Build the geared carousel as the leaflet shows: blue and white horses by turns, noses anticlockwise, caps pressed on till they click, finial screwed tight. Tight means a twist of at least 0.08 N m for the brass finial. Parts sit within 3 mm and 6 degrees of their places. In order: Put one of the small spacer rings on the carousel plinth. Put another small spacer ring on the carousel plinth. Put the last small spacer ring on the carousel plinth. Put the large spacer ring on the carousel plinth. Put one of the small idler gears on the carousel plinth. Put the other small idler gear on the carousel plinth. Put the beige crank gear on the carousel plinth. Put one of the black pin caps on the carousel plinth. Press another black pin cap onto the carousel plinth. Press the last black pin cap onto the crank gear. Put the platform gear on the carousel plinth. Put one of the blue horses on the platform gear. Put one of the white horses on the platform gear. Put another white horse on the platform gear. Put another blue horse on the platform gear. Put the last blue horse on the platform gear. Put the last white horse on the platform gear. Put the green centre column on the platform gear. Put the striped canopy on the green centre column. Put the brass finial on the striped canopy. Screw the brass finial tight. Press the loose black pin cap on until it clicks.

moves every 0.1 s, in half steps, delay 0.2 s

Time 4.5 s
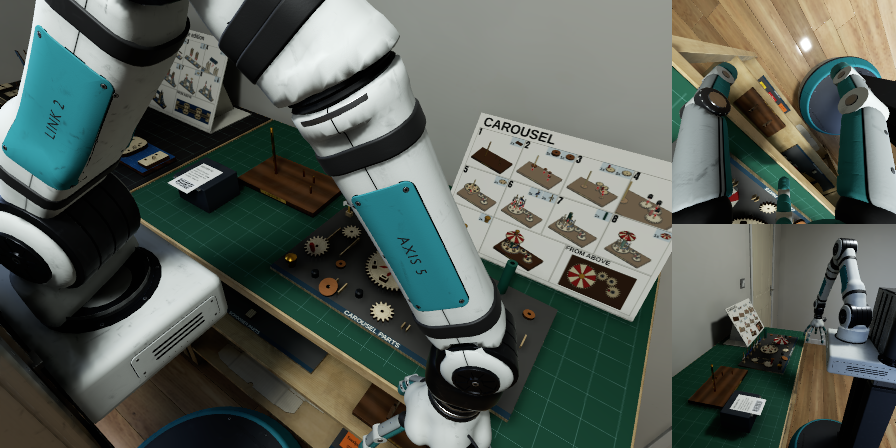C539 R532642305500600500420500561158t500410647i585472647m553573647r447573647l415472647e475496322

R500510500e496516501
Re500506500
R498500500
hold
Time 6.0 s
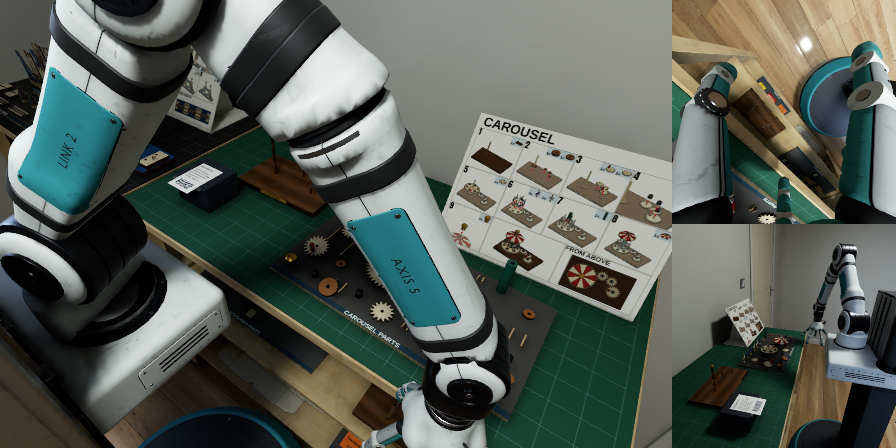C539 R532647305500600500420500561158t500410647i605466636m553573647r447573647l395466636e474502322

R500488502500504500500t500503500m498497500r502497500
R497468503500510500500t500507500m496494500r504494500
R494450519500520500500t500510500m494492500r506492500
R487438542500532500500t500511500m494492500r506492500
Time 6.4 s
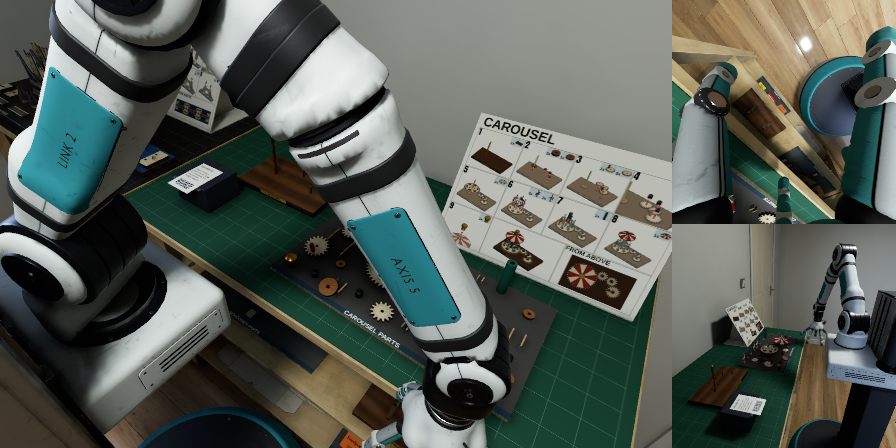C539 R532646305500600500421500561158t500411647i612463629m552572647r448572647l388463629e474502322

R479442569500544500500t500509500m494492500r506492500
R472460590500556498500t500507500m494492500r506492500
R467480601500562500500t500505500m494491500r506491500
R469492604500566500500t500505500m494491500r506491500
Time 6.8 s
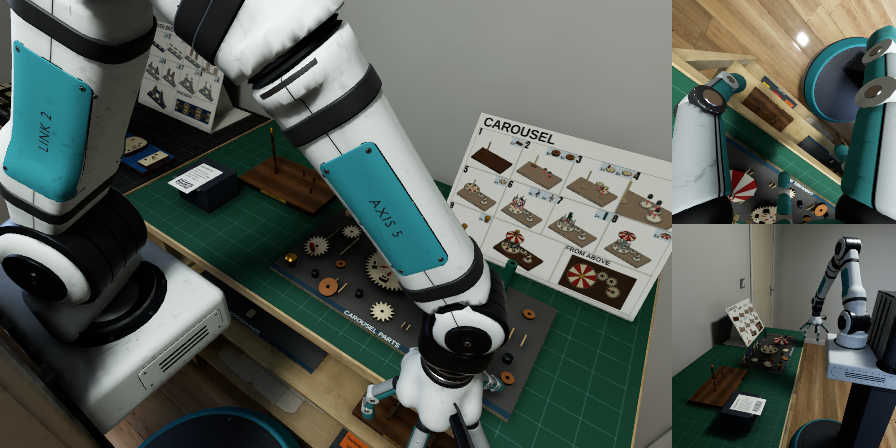C539 R530634314500600500437500578137t500424647i612463629m545562647r455562647l388463629e464495328

R470498600500568500500t500506500m494491500r506491500
R471500596500570500500t500507500m493491500r507491500
R473500594502570498500t500508500m493491500r507491500
R473500592502568498500t500508500m493491500r507491500
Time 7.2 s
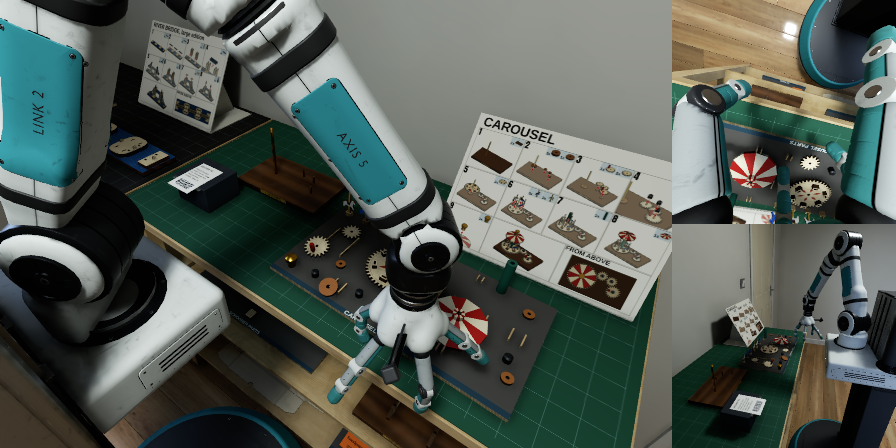C539 R524632336501600498481502598116t500430647i612463629m538552647r462552647l388463629e457492337

R472500590502568500500t500508500m493491500r507491500
R474500590500570500500t500508500m493491498r507491498
R473500592500570500500t500508500m493490494r507490494
R473500594502568500500t500509499m493490490r507490490
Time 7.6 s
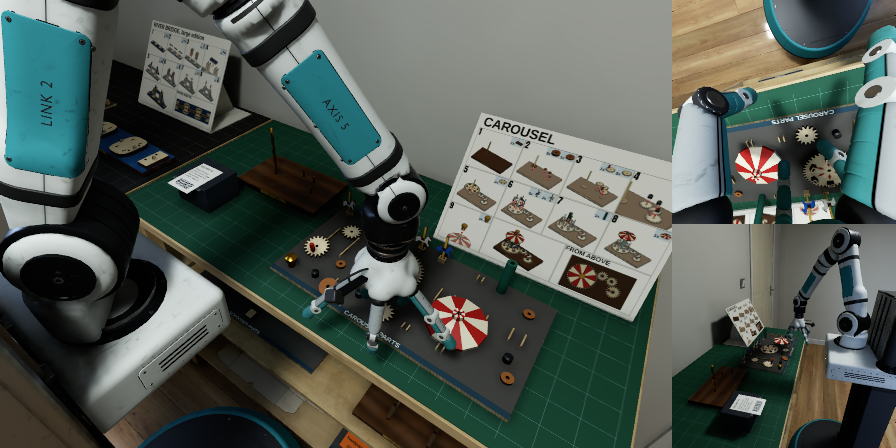C539 R518632356501600498532502595092t500440647i612463629m530541647r470541647l388463629e454491343

R472500598502568500500t500510500m494491489r506491489
R471502602502568500500t500511497m494492491r506492491
R469508604502566500500t500512493m494492495r506492495
R471518602502562502500t500511490m494492498r506492498
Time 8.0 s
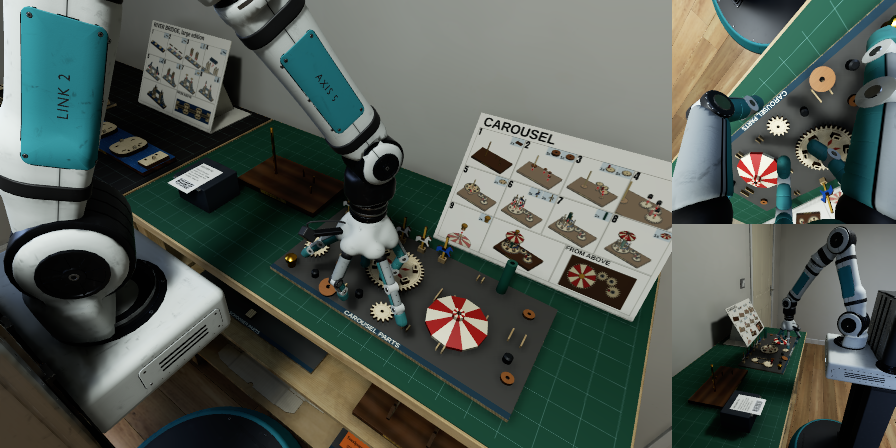C539 R512632377500600497575502566065t500451647i612463629m521529638r479529638l388463629e453491350

R474536589502552502500t500511489m496495499r504495499
R481556567502542500500t500510492m497496499r503496499
R489560541502528500500t500509496
R496550518502514500500t500507499m499499500r501499500
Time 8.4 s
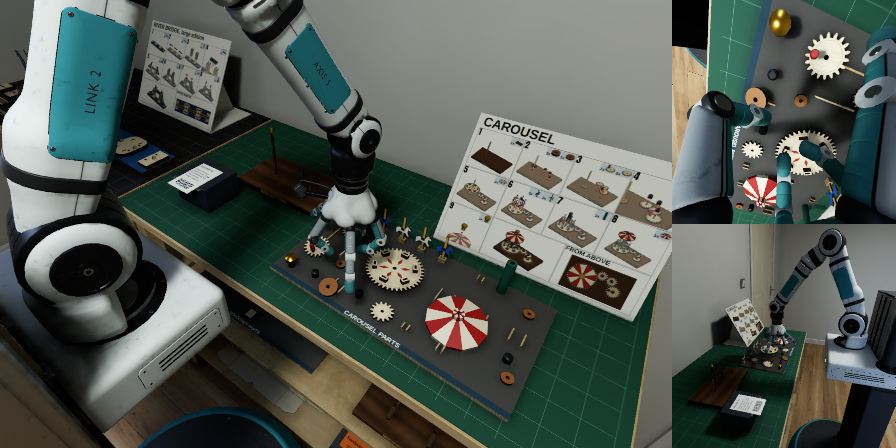C539 R506636398498600497596503527041t500465637i612463629m515520633r485520633l388463629e456495360

R499532504t500498501m499499499r501499499
R498514498t500501498i497501503m496494496r504494496l503501503
Rt500503499i501500500m500500501r500500501l499500500
Rm501501501r499501501
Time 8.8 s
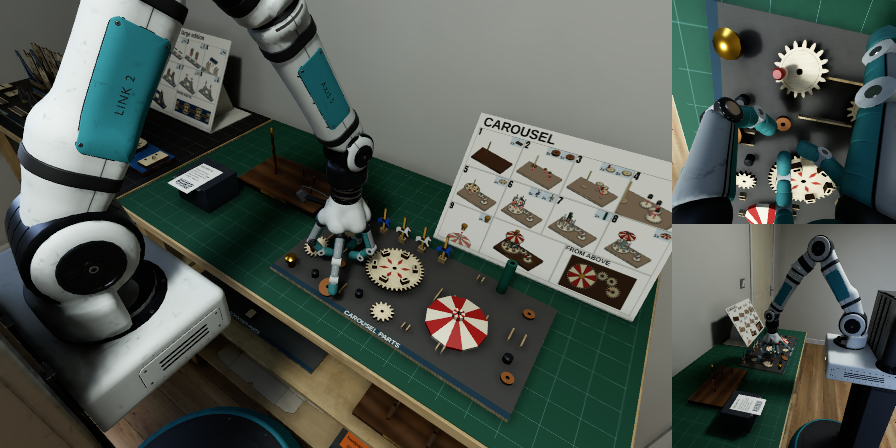C539 R504647404498600497599503513032t500474633i612463629m513519632r486519632l388463629e461500368

Ri501500499l499500499
hold
R500498498i502500498l498500498
R501498496i503499497l497499497
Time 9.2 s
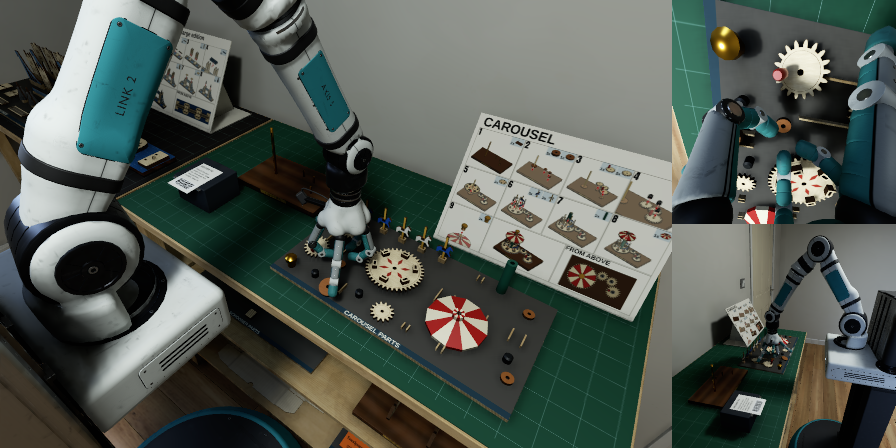C539 R504647404498600497599503514029t500477632i612464630m513518632r487518632l388464630e462500368

hold
hold
Ri502499498
hold
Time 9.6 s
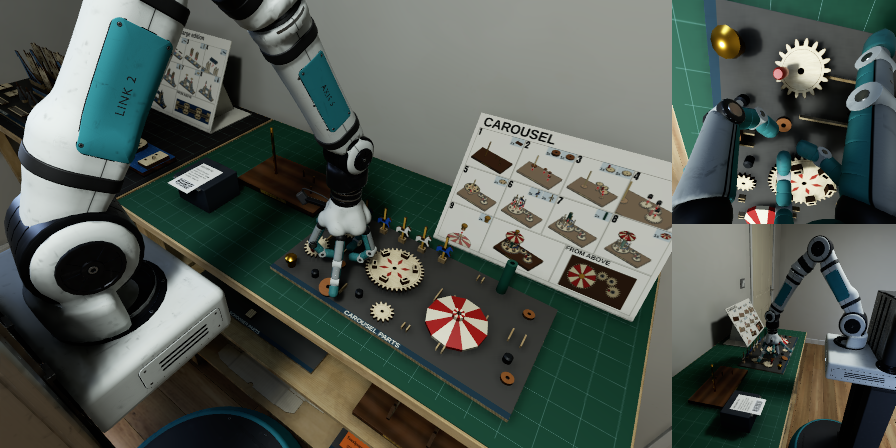C539 R504647404498600498599503514030t500477632i612464630m514519633r486519633l388464630e462500368

R498500498
R497516497
R495534497
R497536497
R498526498
R498512498
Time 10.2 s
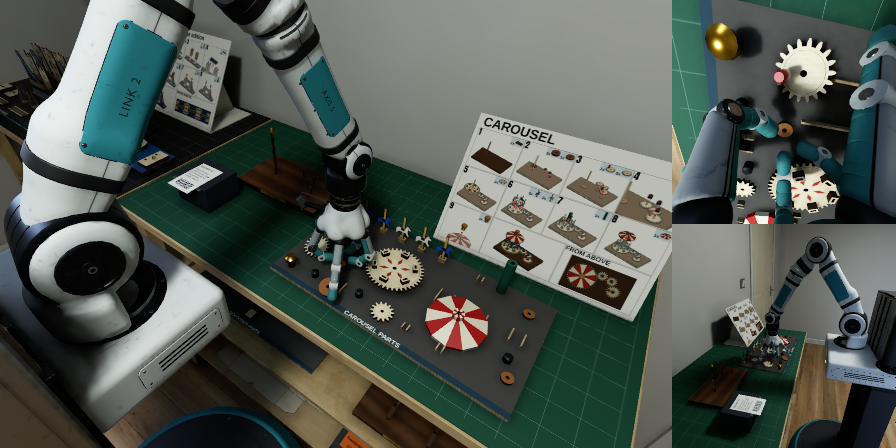C539 R503651403498600497599503514030t500477632i613463629m514519633r486519633l388464630e464502370

hold
hold
Rt500501500m499499500r501499500l499500499
Rt500505500m497496500r503496500
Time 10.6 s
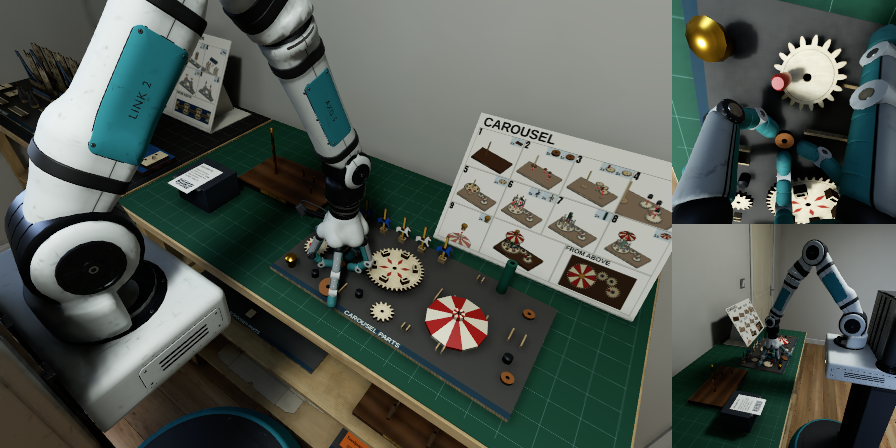C539 R503654403498600497599503514030t500477632i613463629m514519633r486519633l388464630e466504372

Rt500508500m495493500r505493500
Rm497496500r503496500
Rm497496500r503496500
Rt500499500m500499499r500499499
Rt500501498i499501501m498498498r502498498l499499499
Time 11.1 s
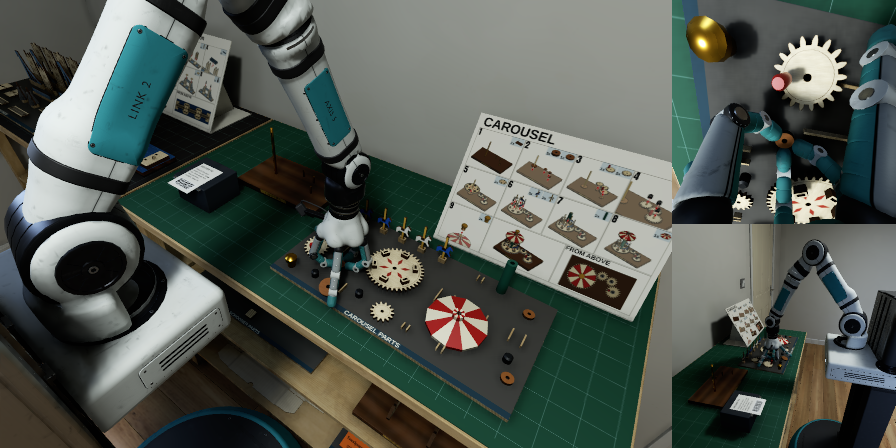C539 R503654403498600498599503514017t500484632i613463629m510514633r490514633l389464631e466504371

Rt500503497i496501503m498497497r502498497l501500501
Rt500503498i495502505m498498498r502498498l503501502
Ri496501503r501499499l504501503
Rt500503499i498501502r501498499l504501503
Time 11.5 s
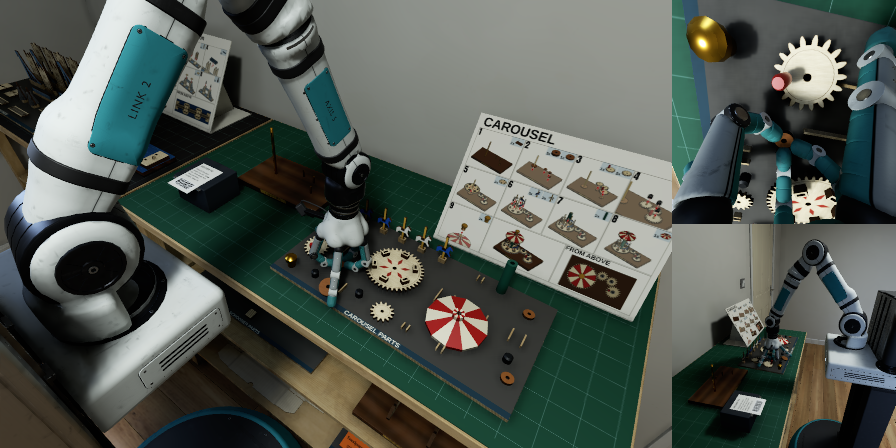C539 R503654403498600498599503514016t500484632i611464631m509513632r491513632l389464631e466504371

Ri498501502l506502505
Rt500503498i498501502l506502505
R500494498t500504497i497501502m498497498r502497498l506502505
R500484498i496501503m498496498l505502503
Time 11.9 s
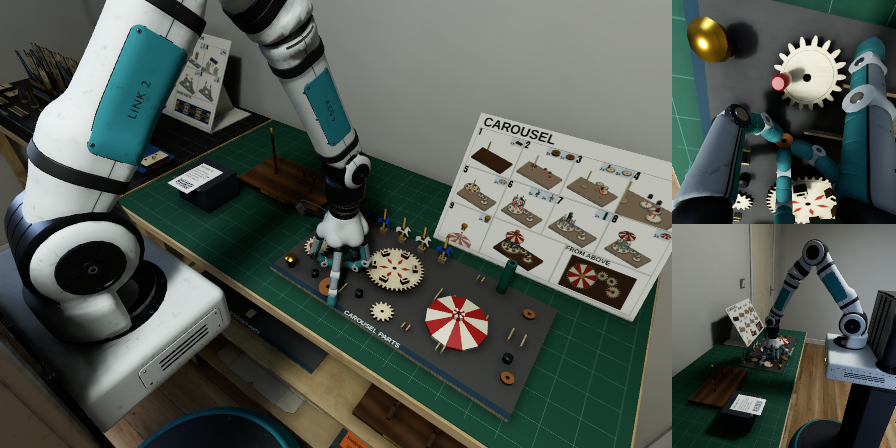C539 R503654403498600498599503514016t500484632i606466635m509513632r491513632l395466636e466504371

R498472498t500505497i496501503r502496498l503501502
R498468498i495502504
R500478498m497496497l504501502
Ri498501501
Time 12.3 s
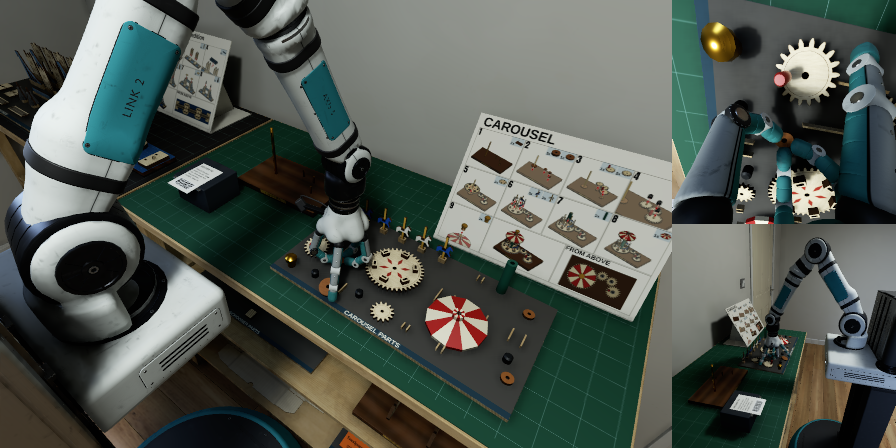C539 R503650403498600498599503514015t500484632i603467638m510513633r491513632l401468640e464502370

R500498500
Rl504502502
Rl505502502
hold
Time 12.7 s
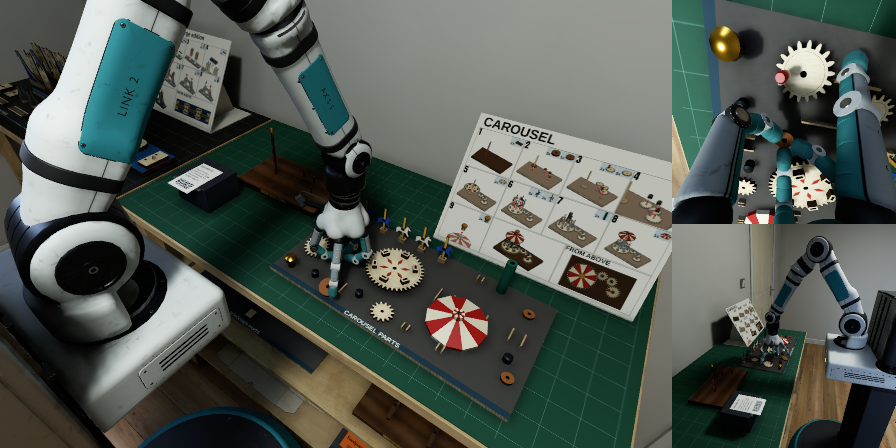C539 R503649403498600497599503514015t500484632i597469642m510513633r491513632l405469642e462501369

R500488502500502500500l504501502
R496470509500506500500
R488458534500512500500
R479462569502520500500
R471474596502530498500
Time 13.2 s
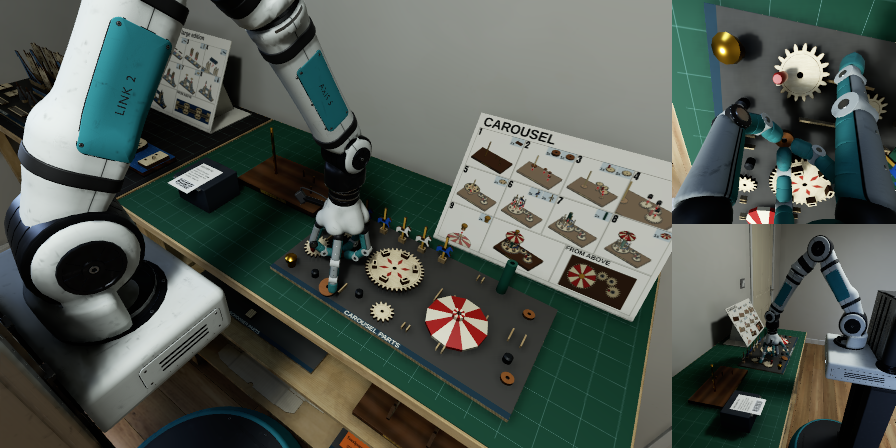C539 R503645405498600498599503511015t500484632i595469643m510513633r491513632l411471645e459499368

R466486607500536498500
R465492611500538500500
R465498611502540500500
R466498609502542498500
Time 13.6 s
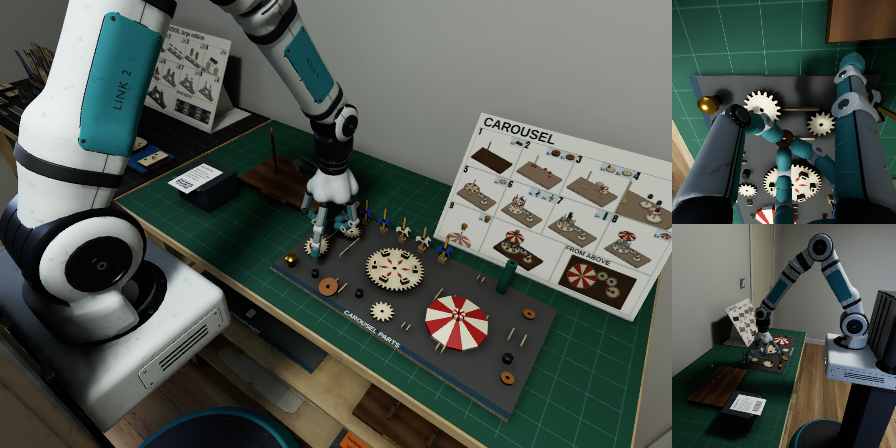C539 R497640423499600498600501491015t500484632i595469643m510513633r491513632l411471645e456500374

R466498609502542498500
R467498612502540498500
R467498612502536498500
R467500612502530498500
